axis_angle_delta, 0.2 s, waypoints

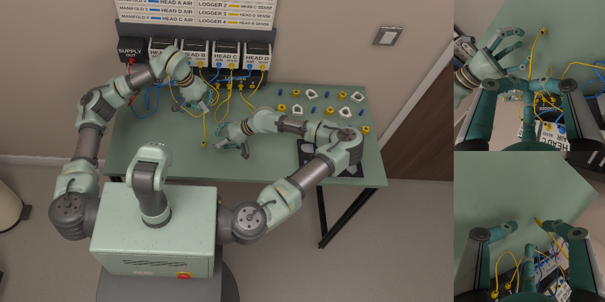R 458 -142 921, 11 60 -79, 15 78 61, 48, tips 0 -31 147, 28 16 146, -28 16 147. L 506 -89 1055, 0 -42 -91, 9 90 -42, 0, tips 0 7 134, 7 -4 134, -6 -5 134. Base. Camera -284 -134 2035, 53 -3 -85, 2 -100 5

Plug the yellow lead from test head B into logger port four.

right position: 0.1 2.6 -1.4; rotation: -0.89 0.11 -0.43 7.9; gripper: 4.1; thumb: 0.0 0.3 0.0; index: -0.4 -0.2 -0.1; middle: 0.3 -0.2 0.0
left position: 0.0 0.0 0.0; gripper: 1.2; thumb: 0.0 -1.7 -1.5; index: -2.1 1.2 -2.0; middle: 2.0 1.3 -2.0
